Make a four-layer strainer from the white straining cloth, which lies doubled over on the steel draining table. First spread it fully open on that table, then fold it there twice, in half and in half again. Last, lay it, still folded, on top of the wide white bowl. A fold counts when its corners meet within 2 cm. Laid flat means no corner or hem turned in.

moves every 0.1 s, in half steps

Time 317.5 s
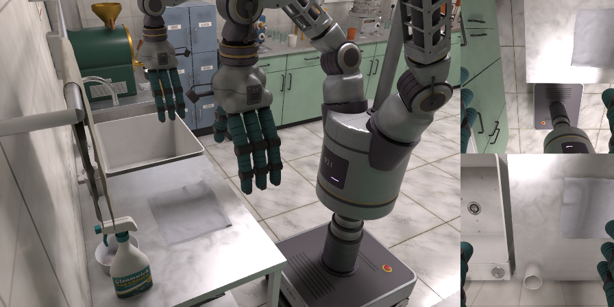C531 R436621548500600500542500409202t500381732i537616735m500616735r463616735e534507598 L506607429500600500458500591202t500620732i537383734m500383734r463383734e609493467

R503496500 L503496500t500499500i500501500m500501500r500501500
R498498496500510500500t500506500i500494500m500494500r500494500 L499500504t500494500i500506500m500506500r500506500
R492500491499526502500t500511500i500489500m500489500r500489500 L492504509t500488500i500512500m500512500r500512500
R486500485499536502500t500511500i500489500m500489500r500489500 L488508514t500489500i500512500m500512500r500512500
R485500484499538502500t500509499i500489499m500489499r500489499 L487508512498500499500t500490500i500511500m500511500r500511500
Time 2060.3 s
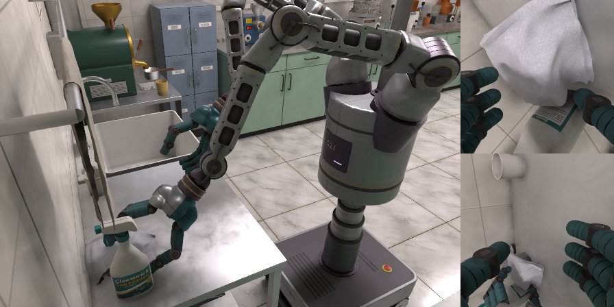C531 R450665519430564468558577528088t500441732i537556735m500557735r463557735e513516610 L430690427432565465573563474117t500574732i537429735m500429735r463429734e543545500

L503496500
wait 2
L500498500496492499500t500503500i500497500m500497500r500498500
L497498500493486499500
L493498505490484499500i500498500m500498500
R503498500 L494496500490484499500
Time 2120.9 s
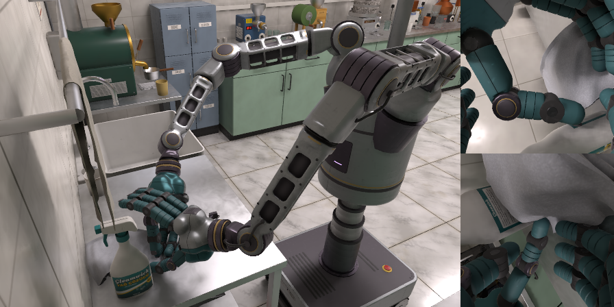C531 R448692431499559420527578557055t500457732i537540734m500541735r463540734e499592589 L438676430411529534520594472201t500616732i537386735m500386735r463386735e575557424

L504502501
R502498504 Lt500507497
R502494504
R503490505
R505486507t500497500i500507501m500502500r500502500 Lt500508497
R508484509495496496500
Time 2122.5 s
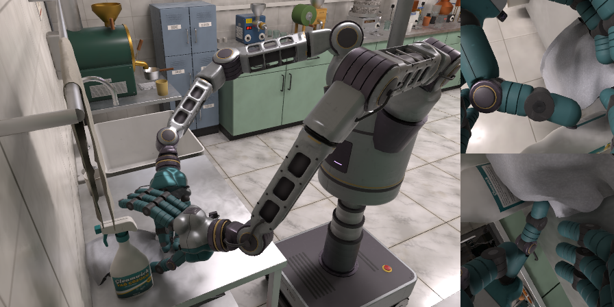C531 R455688435511554417525580555060t500454732i537543735m500542735r463543734e500598595 L438676430411530534521594472202t500616732i537386735m500386735r463386735e575556424

R501498490
R500500482
R498502477
R496504478
R497504482
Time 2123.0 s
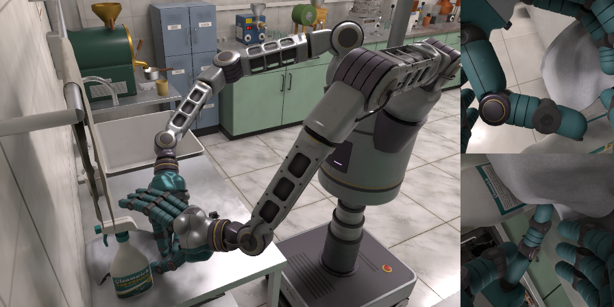C531 R454690430511554417525580555060t500454732i537543735m500542735r463543734e500599590 L438676430411530534520594472202t500617731i537386735m500386735r463386735e575557424

R499502486 Lt500507498
R498502493
R498502496
R501502498
R502502501
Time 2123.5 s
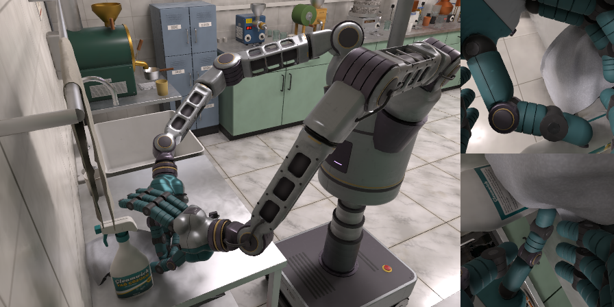C531 R453691428511554417525580555060t500454732i537541734m500542735r463543734e501600587 L439676430411529534520594472202t500617732i537386735m500386735r463386735e575557424

R502502501
R502502501
R503502500i500503500
Ri500504501
Ri500505501
hold
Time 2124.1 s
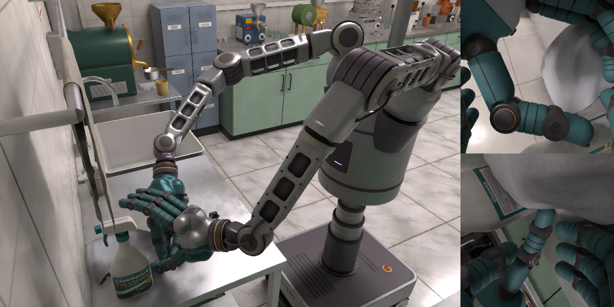C531 R453691428511555417525579556060t500454732i537540734m500542735r463543734e501600587 L439676430411530534520594472202t500616732i537386735m500386735r463386735e575557424

Ri500506501
hold
R502502501i500507501
R500502500
R497502500i500507501e508528488 L502502501
R494502500i500507501e508528488 L500502500
R492502501i500507501e507526485
R493502499 L500504500t500507497
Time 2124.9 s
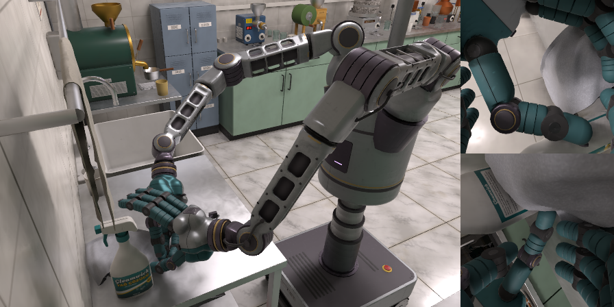C531 R452691428511555417525579556060t500454732i537541734m500542735r463543734e501601586 L438676430411530534521594472202t500617732i537386735m500386735r463386735e575557424

R494502500i500508501
R494504500 L500502500
R494504500 L499502502
R494504500 L497502500
R493504502
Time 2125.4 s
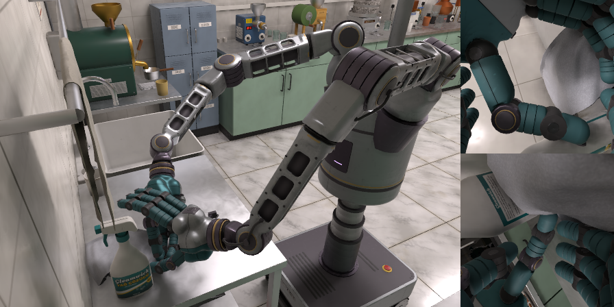C531 R451691427511555417525579556060t500454732i537542734m500542735r463543734e501601584 L438676430411530534521594472202t500617732i537386735m500386735r463386735e575557424

R493504502
R492504501 L497504500
R492504501
R493504502
Ri500508501 Lt500506498
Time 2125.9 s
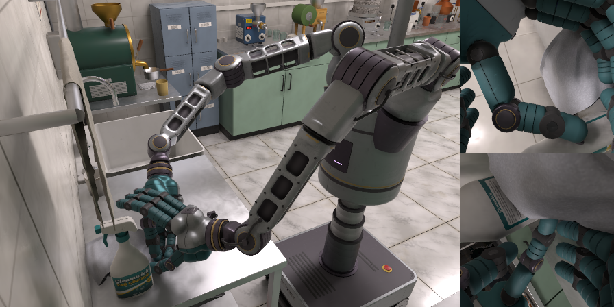C531 R449691427511555417525579556060t500454732i537542735m500542735r463543734e502602582 L437676430411530534521594472202t500617732i537386735m500386735r463386735e574557424

R499504502
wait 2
R497504503 L497502500
R496504502 L494502500
R494504500 L494502500
R494504500 L496504502
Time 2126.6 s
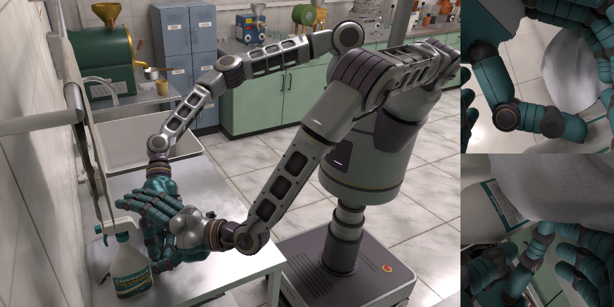C531 R448691427511555417525579556060t500454732i537542735m500542735r463543734e502602582 L436676430411530534521594472202t500617732i537386735m500386735r463386735e574557425

R494504500 L496504502
R494504500i500508502 Lt500505498
L499504502
hold
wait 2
R500502503i500506500 Lt500505497
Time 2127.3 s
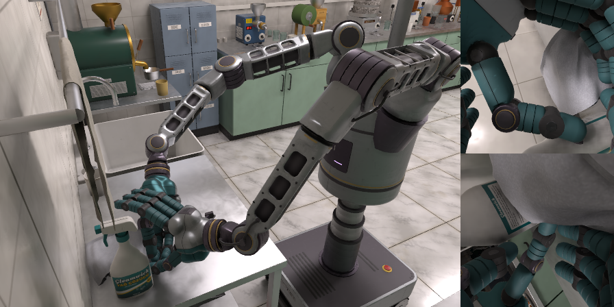C531 R447691426511555417525579556060t500454732i537544735m500542735r463543734e502602581 L436676429411530533522594472202t500617732i537386735m500386735r463386735e574558425

R500500503
R500496503 L500502503
R500494506i500505500
R502492507 Lt500505498
R505490510i500503500
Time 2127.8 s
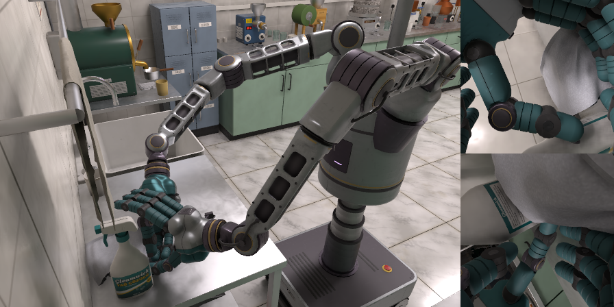C531 R447690427511555417525579555060t500454732i537547735m500542735r463543734e502602582 L435676429411530533521594472202t500617731i537386735m500386735r463386735e574558425

R508486515i500501500 Lt500505499
R510486519i500497500
R516488524i500495500
R522492527
R526494528
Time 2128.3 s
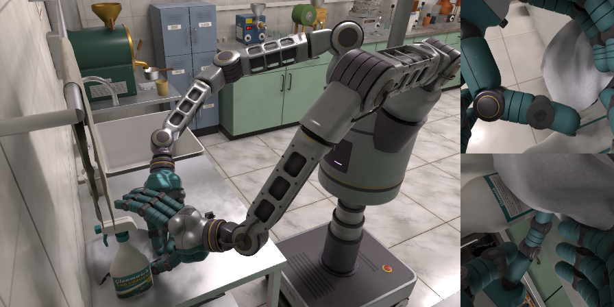C531 R450688432510554417525580555060t500454732i537543735m500542735r463543734e500599590 L436676429411530534521594472202t500617732i537386735m500386735r463386735e574558425

R523494528e499506528
R517496517
hold
hold
R503496500
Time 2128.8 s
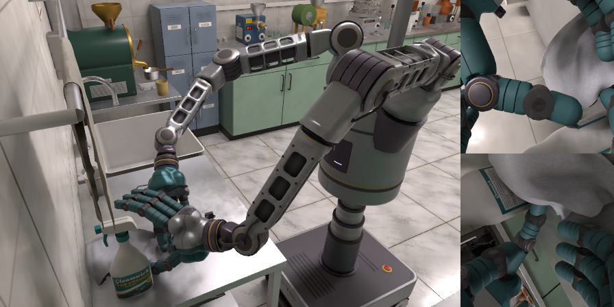C531 R453688435511554417525580555060t500454732i537543735m500542735r463543734e500598595 L436676429411530533521594472202t500617732i537386735m500386735r463386735e574558425

hold
R502496501
hold
R497498495
R492498491
R491498486
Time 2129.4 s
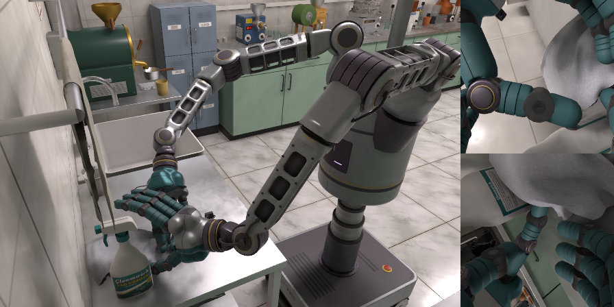C531 R452688434511554417525580555060t500454732i537543735m500542735r463543734e500599593 L435676430411530533521594472202t500617732i537386735m500386735r463386735e574558425

R491500486
R493500486
R493500486
hold
hold
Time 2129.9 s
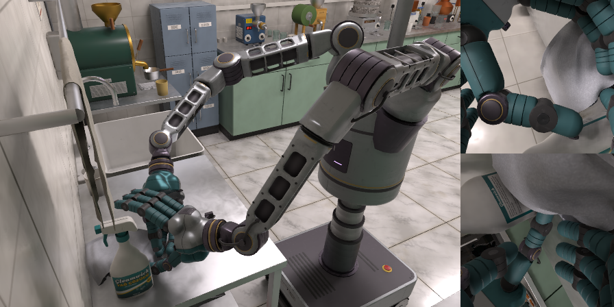C531 R450689430512554417525580555060t500454732i537543735m500542735r463543734e501600588 L435676429411530533521594472202t500617732i537386735m500386735r463386735e574557425

R500496503
hold
R503496503
R509496505
R516494509
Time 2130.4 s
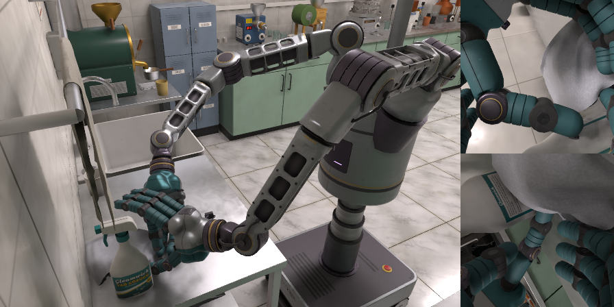C531 R451689431511554417525580555060t500454732i537543735m500542735r463543734e501600589 L435676429411530534521594472202t500617732i537386735m500386735r463386735e574558425

R521494510
R523496510
R522500508
R516504506
R512506505
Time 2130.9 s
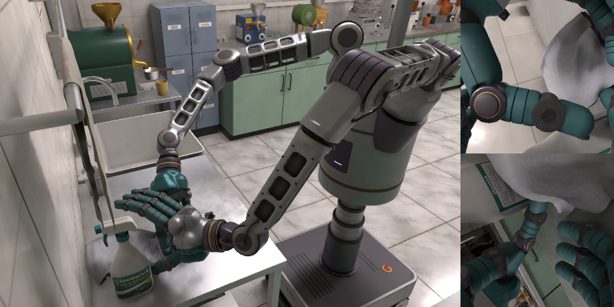C531 R455689433510554417525580555060t500454732i537543735m500542735r463543734e500598594 L436676429411530534521594472202t500617732i537386735m500386735r463386735e574558425

R509506502 Lt500504498
R506504502
R502502501
R498500499
R498498496 Lt500505499
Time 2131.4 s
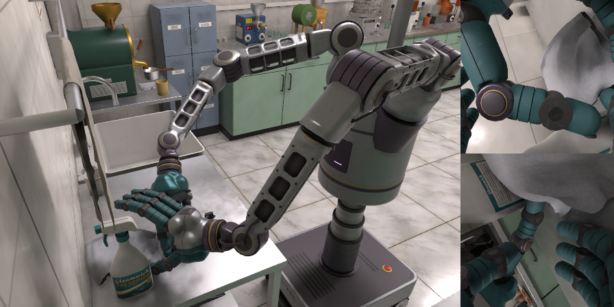C531 R456691432511554417525580555060t500454732i537542735m500542735r463543734e500599593 L436676430411530533521594472202t500616732i537386735m500386735r463386735e574558425

R497498495
R497498495i500501499
R498498493
R497498492 Lt500505498
R497496492
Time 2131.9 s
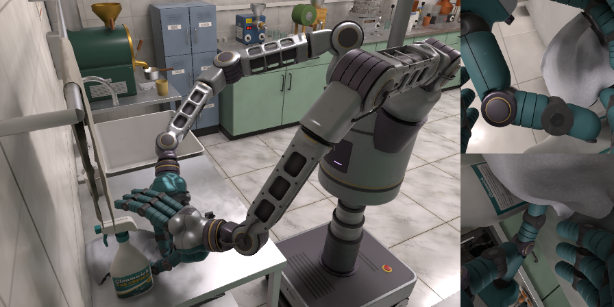C531 R454691431511554417525579555060t500454732i537541734m500542735r463543734e500600590 L436676430411530533521594472202t500616732i537386735m500386735r463386735e574558425

R497496492i500503501
R497496492
R497498495
R497498497i500502501
R500498500 Lt500505497
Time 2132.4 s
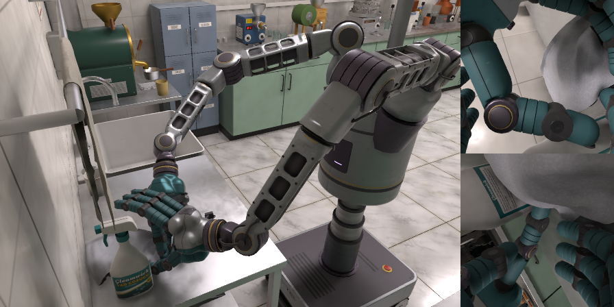C531 R453691429511555417525579555060t500454732i537542735m500542735r463543734e501600588 L436676429411530533521594472202t500616732i537386735m500386735r463386735e574558425

hold
hold
R502498501
R499500502i500503500
R499502502
Re507524492
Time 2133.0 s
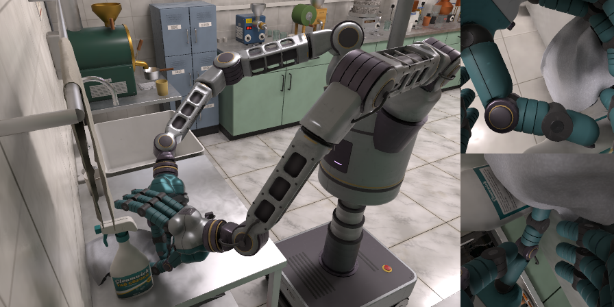C531 R453691429511555417525579556060t500454732i537541734m500542735r463543734e501600588 L436676430411530534521594472202t500617731i537386735m500386735r463386735e574558425

R502502501 Lt500505499
R502504501
R501502498i500505501
R500502494
R498502493i500506501
